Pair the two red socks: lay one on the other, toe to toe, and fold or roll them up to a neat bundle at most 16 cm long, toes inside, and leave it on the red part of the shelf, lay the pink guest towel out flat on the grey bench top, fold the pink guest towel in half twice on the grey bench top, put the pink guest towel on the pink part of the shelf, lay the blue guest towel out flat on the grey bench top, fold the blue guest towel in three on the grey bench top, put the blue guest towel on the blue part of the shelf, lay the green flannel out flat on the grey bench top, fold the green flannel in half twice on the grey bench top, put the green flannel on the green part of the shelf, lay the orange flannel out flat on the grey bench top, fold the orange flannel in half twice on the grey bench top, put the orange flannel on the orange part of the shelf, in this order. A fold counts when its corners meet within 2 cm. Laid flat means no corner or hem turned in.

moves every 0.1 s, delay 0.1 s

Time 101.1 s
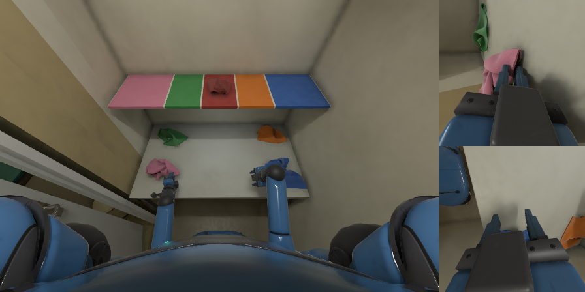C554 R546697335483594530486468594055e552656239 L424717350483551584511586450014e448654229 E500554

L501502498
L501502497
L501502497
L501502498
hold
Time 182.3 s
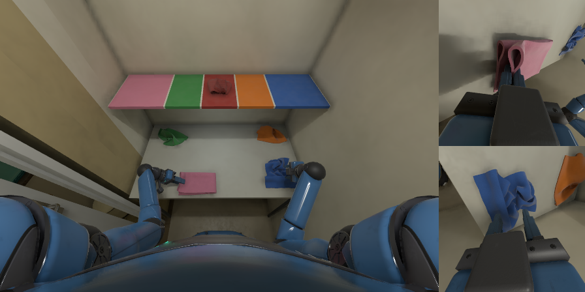C554 R591686340500591542501458591045e553656249 L445714337570571502571430502008e436654265 E500554

L507485499500500498500
L506486499500500498500
L505490498500500497500
L504493498500500496500
L503496498500500497500
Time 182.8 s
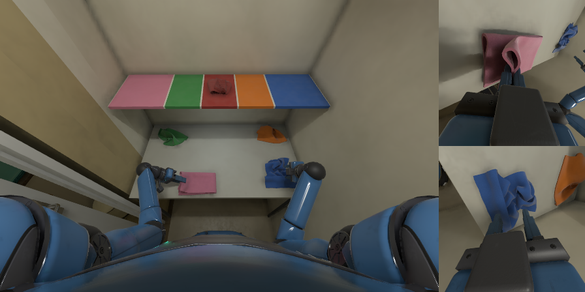C554 R591686340500591542501458591045e553656249 L448708337573568502568426502008e437655263 E500554

L501502497
L500508497500500499500
L500511497
L499512498
L497512499
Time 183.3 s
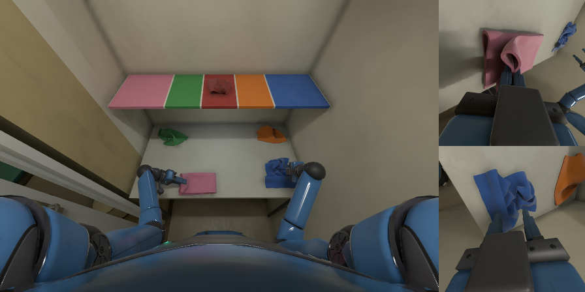C554 R591686340500591542501458591045e553656249 L448712335575567502567425502008e437655263 E500554

L496511500
L496508499
L497505499
L499503500
hold
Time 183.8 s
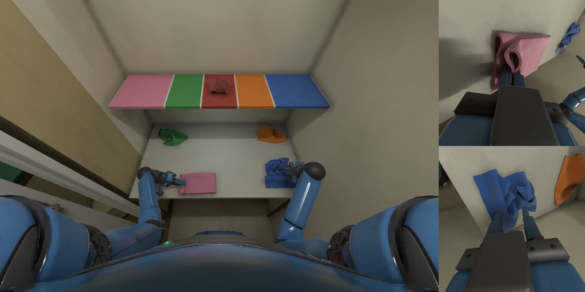C554 R591686340500591542501458591045e554656249 L447716335575567502567425502008e436654265 E500554

hold
L500499500
L501498500
L502498500500500501500
L503498500500500501504
L503497500500500501500
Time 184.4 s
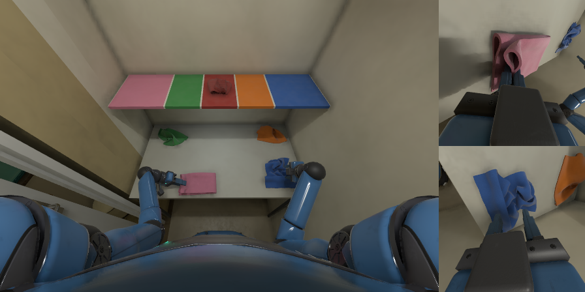C554 R591686340500591542501458591045e554656249 L447715335574568502568426502008e437654264 E500554

L502497500500500501507
L502498500
L501499500500500501511
hold
L501500499500500501504
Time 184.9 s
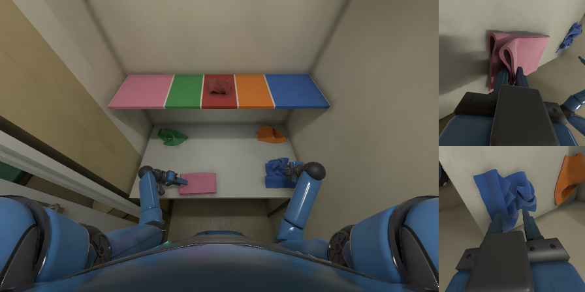C554 R591686340500591542501458591045e553656249 L448714335572569502569428502019e437655263 E500554

L501499499
L500499500500500502503
L498499501500500503500
L496500500499500504500
L490500500499500505500
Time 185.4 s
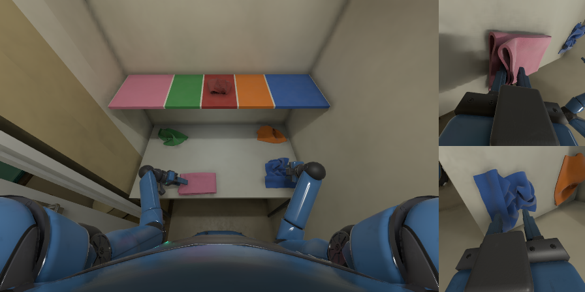C554 R591686340500591542501458591045e553656249 L447714335569572502572431502026e438655263 E500554

L484501501500500506503
L481500502500500507500
L481500501500500507504
L485498500500500507500
L489494499500500507504
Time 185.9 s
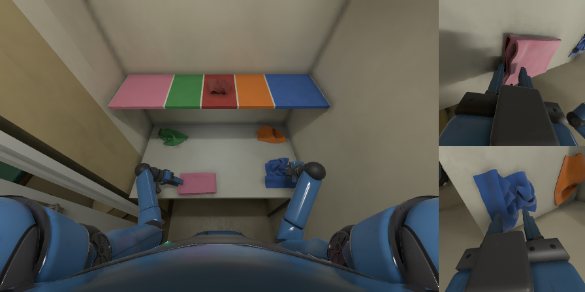C554 R591686340500591542501458591045e554656249 L438714336560580502580440502033e437655263 E500554

L493485499500500507500
L495478500500500506503
L497478499499500505500
L498482499499500504500
L499490500
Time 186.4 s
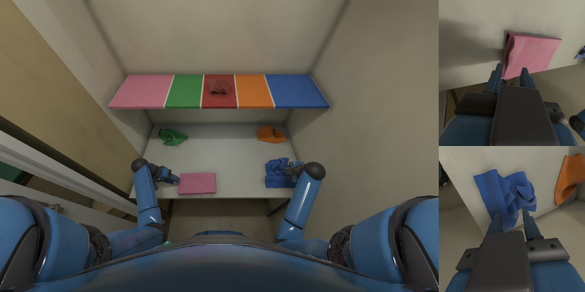C554 R591686340500591542501458591045e553656249 L435704336551586502586449503040e438655262 E500554

hold
hold
hold
R493500499499502501505 L500498499502502502500
R485500499498505503506 L500496498505505503503
R478500499497508504500 L500493497507508504500
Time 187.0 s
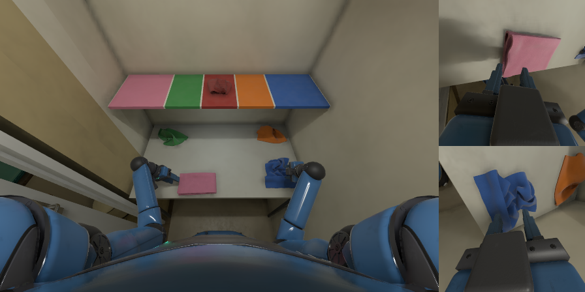C554 R589687340500591541503459591045e553656248 L435703335549587502587451499040e439655260 E500554

R472500500496510506511 L500492496509509506505
R467501500495511507500 L500491496511510507500
R464501500495512507505 L500491495511511508508
R463501499494513507500 L500492494511512508500
R464502498494513508505 L501493494511512508510
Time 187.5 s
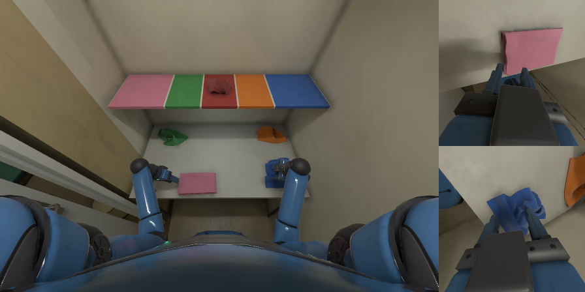C554 R572687340498594533527468591061e552656248 L435699333539592511590465475047e442656252 E500554

R464502498495512508500 L501494494511512508500
R463502499495512507505 L501494494511512507503
R463502499495512507500 L500495493511511507500
R463503500495512508504 L501495493512511508500
R463503499495513508500 L501496493512512508500
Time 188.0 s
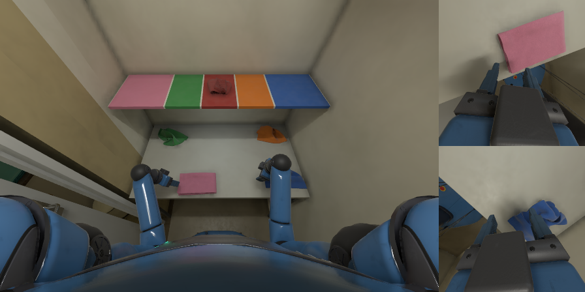C554 R552688340492596525551482584075e552656249 L436696330529593523585486449053e447656241 E500554

R463503498494513508505 L501496494511512508505
R462504498494512508500 L501497494511511507500
R461504499495512508505 L501499493511511507500
R461504499495513507500 L501499492511512508500
R460503499495513506500 L502499492511512509500
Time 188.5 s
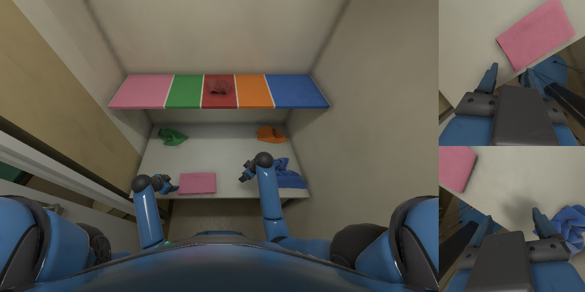C554 R531691339483597518571499570085e551656253 L436694326522590537572511431058e451654229 E500554

R458503499495513503500 L502501491508512510500
R456504498495514500500 L503502491506512511505
R452506498496514499500 L504503490505512512500
R450508499496514499500 L505504488504512512500
R449509499495514499500 L506505486504512512500
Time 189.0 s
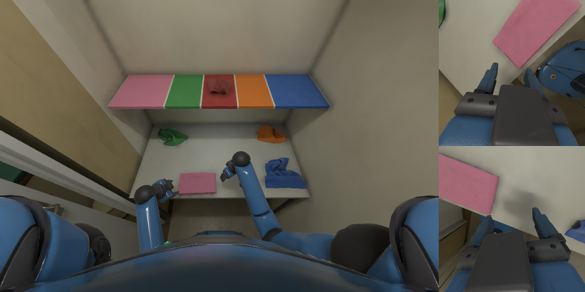C554 R506694338486598514587506549085e545655260 L438695321514588545549533420058e453651217 E500554

R449510499495514499500 L506506486505512512500
R451511499496514498500 L507506487505512512497
R456512499496514498500 L507505489505512513500
R464513500495514499500 L506504491505512513500
R472514501495514499500 L505504492505512512500
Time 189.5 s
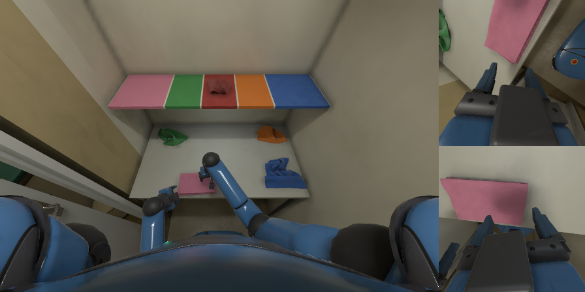C554 R481700338493599508597505523085e532651272 L441698314504586551520549415060e449645204 E500554

R482515500496513499500 L503503495504511510500
R490516500496511498500 L502502497503509509500
R496520500496508497500 L501501498502505505500
R499522500497504497500
R500520499498502498500 L500500500500500500500
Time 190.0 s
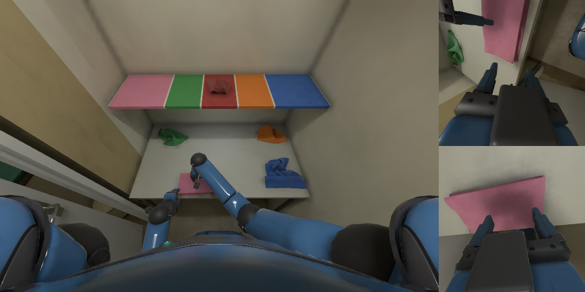C554 R473710338499600501600501503085e526647277 L442699312499583556499556417060e446643200 E500554

R500516499
R501512500
R501509500
R500506500
R500503500
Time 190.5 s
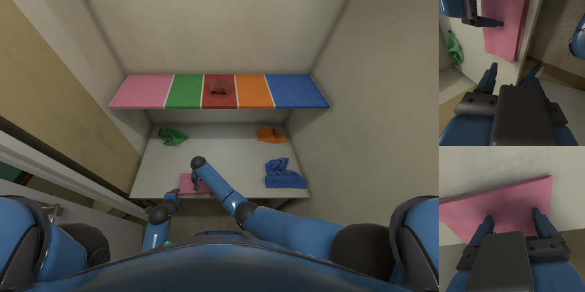C554 R473717338500600500600500501085e525646278 L442699312499583555499555417060e446643200 E500554

hold
hold
R500502502500497500500
R500502505500495500500
R500502508500492500500
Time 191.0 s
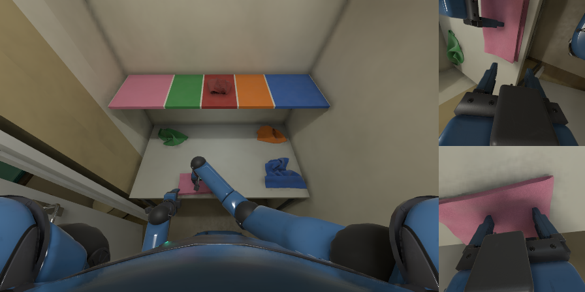C554 R473717339500600500600500505085e524646279 L442699312499583556499555417060e446643200 E500554

R500502510500490500500
R500501511500489500500
R501501512500488500500
R501502513500487500500
R500502512500487500500 L501500500501500500500
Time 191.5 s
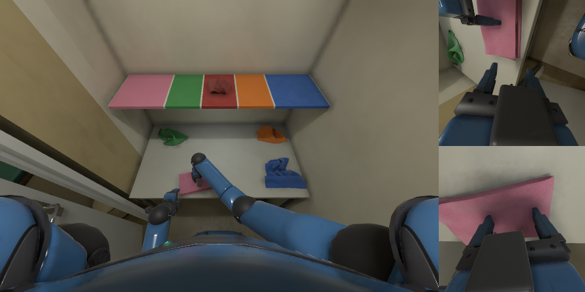C554 R473717345500600500597500526085e522643284 L442699312499583556499555417060e446643200 E500554

R500501511500488500500 L502500499
R500501511501488500500 L504501499501500500500
R500502511501487500500 L505502498502500499500
R500501512500487500500 L506504498502500499500
R500501511500487500500 L507504498502500500500
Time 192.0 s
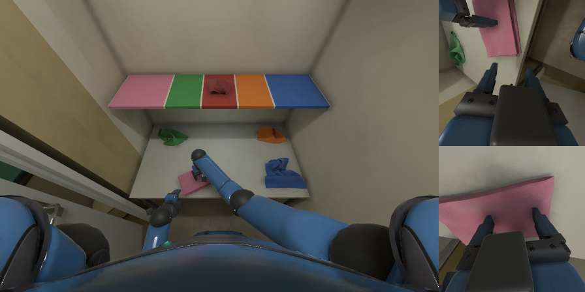C554 R473717351500600500588500548085e520639289 L445700311500581558499558419060e443642198 E500554

R500501511500487500500 L508504497502501500500
R500502509500488500500 L509505497
R500502508500488500500 L510506498501500499500
R501502507500487500500 L510506499502500499500
R501501506500487500500 L510506499502500499500
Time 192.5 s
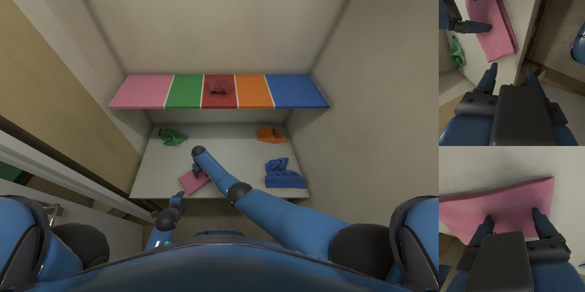C554 R472717355500600499574501567085e518635294 L450703310501580561499561420060e435641197 E500554

R500501504500487500500 L511507500503500500500
R500501504500487500500 L512509501504500500500
R499502503500487500500 L514511501505500500500
R499501503500487500500 L515512500505500500500
R499502502500488500500 L516513500505500500500
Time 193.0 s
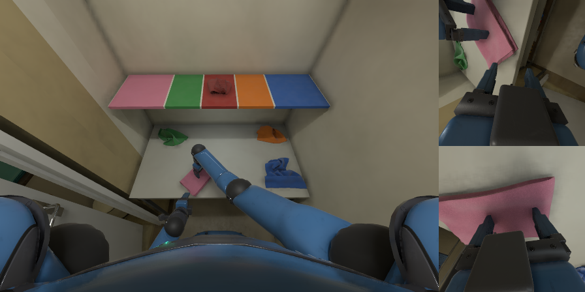C554 R472717357500600499556501583085e516633296 L457708310501575567499567425060e421641203 E500554

R499502501500488500500 L517513501505500500500
R498502501500487500500 L516513502505500500500
R498502501500487500500 L514513502505500499500
R498501500500487500500 L512511502505500499500
R498502499500487500500 L510509503506500500500
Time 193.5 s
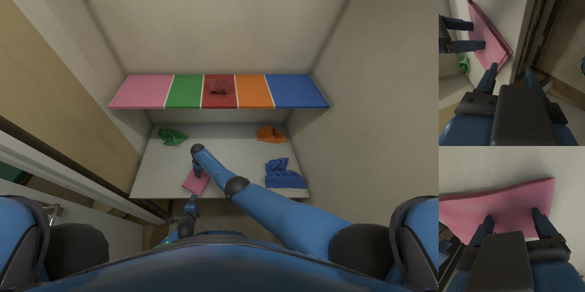C554 R470717358500600500536500593085e515631297 L465715311501568574500574432060e412644216 E500554

R497502498500487500500 L507510505508500500500
R497501496500487500500 L506511508509500500500
R497501494500487500500 L505510511509500500500
R497502493499487499500 L504508511509500500500
R497502492499487499500 L503506509509500500500
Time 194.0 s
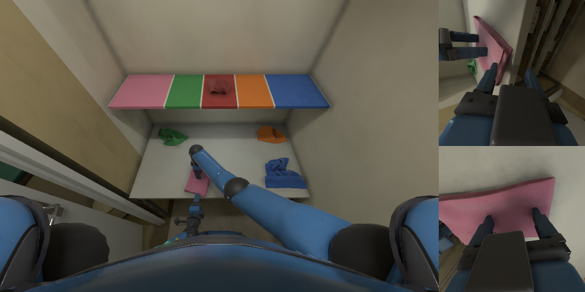C554 R469717356500600500513500599085e514632296 L468721315501554584499584446060e414648223 E500554

R498502490500488500500 L503504506509500500500
R499502487500493500500
R500502484 L500500501
R501501481
R501501480
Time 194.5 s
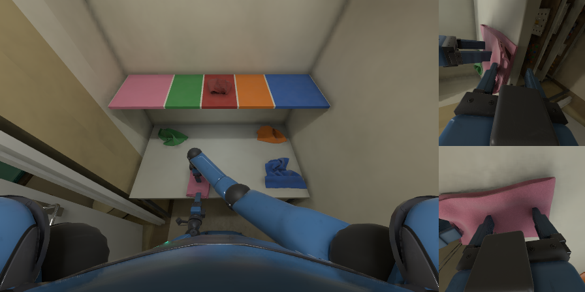C554 R468717349500600500502500600085e517637290 L469722317501548588499588452060e415649226 E500554

R500502483
R500502487
R500502492
R501502496
hold
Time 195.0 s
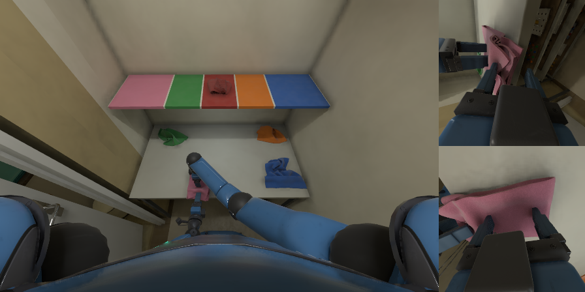C554 R468717344500600500502500600085e519641285 L469722317501548588500588452060e415649226 E500554

hold
L500498499501500500506
L500496498501500500512
L500495497501500500500
L500494497501500500518
L500494498501500500500
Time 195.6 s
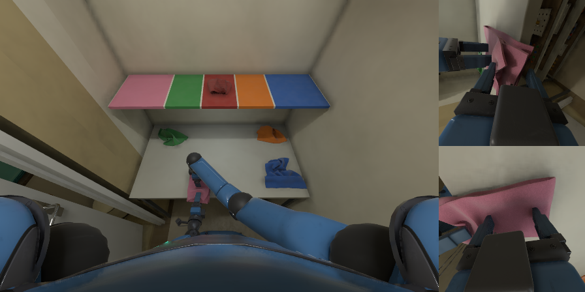C554 R468717344500600500502500600085e519641285 L469720316501546589500589454078e413648227 E500554

L500495498501500500507
L500496497501500500500
L500496497501500500500
L500497498501500500500
hold
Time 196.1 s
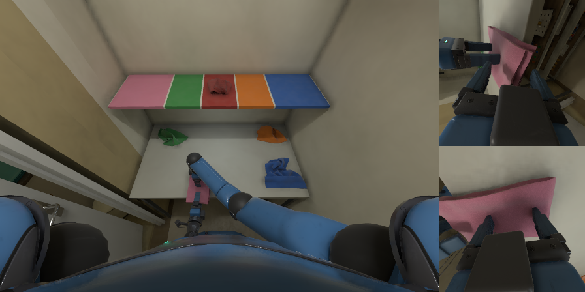C554 R468717344500600500502500600085e519641285 L469718314501545589500589455085e411647227 E500554

hold
L500500502500500500491
L500500504500500500475
L499500505
L499500505500500500464
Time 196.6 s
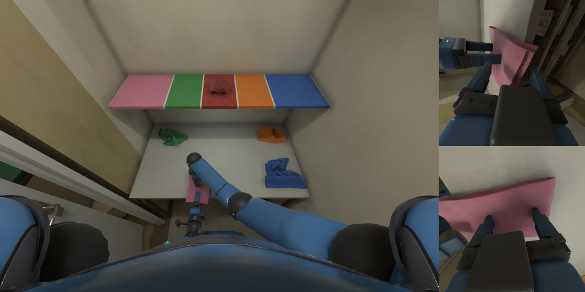C554 R468717344500600500502500600085e519641285 L468717315501544590500590456070e412648226 E500554

L499501503
L500502501500500500474
L500503498
L500504496500500500490
R501500499 L499503497500500500490
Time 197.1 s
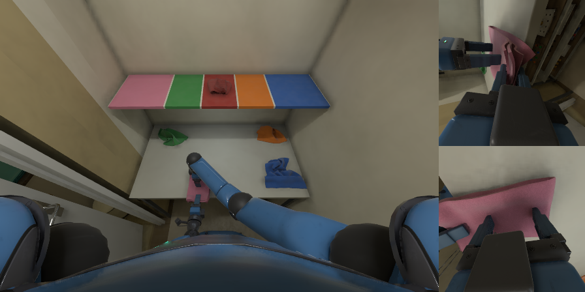C554 R468717344500600500502500600085e519641285 L468718316501544590500590456023e413648227 E500554

R501499499 L499501498500500500490
R501497499 L500500498500500500490
R501495500 L500501498500500500490
R500493500500500501500 L500501499499500500490
R501491500501500502500 L500500499
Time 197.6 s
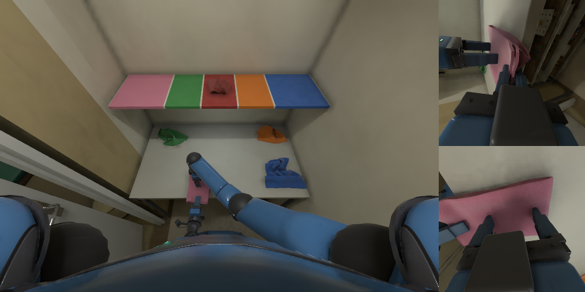C554 R468716344500600500502500600085e519641284 L468719315501544590500590456014e412648227 E500554

R507489500503499503500
R514487500505499505500 L500500499500500500495
R521485500505500506500
R528484501505500506500
R531483501505500505500
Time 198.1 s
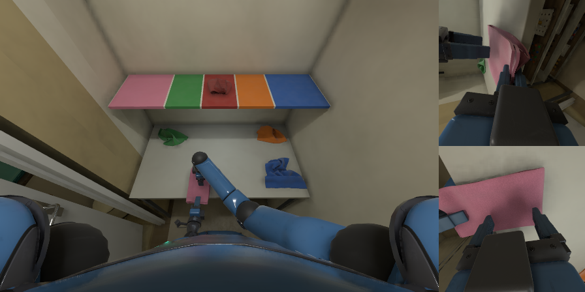C554 R475708344492599507501493600085e530649275 L468719315501544590500590456014e412648227 E500554

R531484500504500505500
R527486500503500504500
R521489501502500502500
R511494501501500501500
R503498500
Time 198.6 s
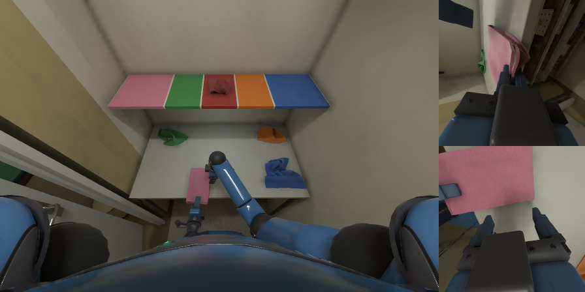C554 R489701344484598513502487599085e539653268 L468719315501544590500590456014e412648227 E500554

hold
R500500500
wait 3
R500500499
hold
hold
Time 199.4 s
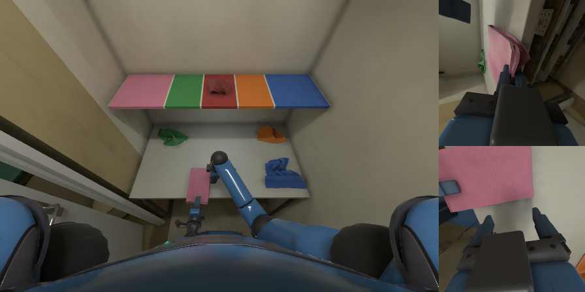C554 R489701344484598513502487599085e539653268 L468719315501544590500590456014e412648227 E500554

hold
R504499500501500500497 L500498501498500500500
R509498500501500500491 L500496502497500500500
R513498500501500500500 L500494503495500500500
R516498499501500500484 L500491504494500500500
R519498499502500500500 L500488506493500500500
